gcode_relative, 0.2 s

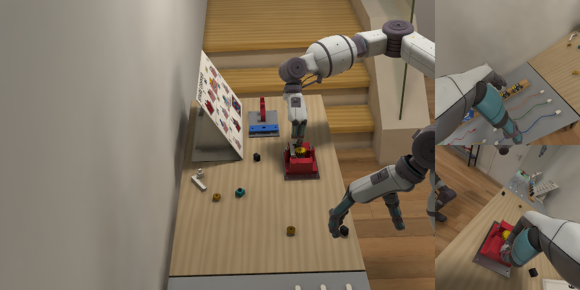R 693 -353 82, 2 2 -100, 5 100 2, 3, tips 22 40 153, 24 72 155, 9 55 79. L 614 432 350, 0 0 -100, -100 0 0, 119, tips 21 14 152, 30 -130 154, 6 -130 154. Base. Camera 872 1468 1257, 5 -84 -54, -100 -2 -7

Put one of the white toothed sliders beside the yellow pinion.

T1 G91 G1 X0.1 Y0.1 Z-0.3 A0.0 B0.0 C0.0 S4.6
T1 M100 (thumb) -3.1 -17.1 4.5
T1 M100 (index) -2.4 17.2 6.4
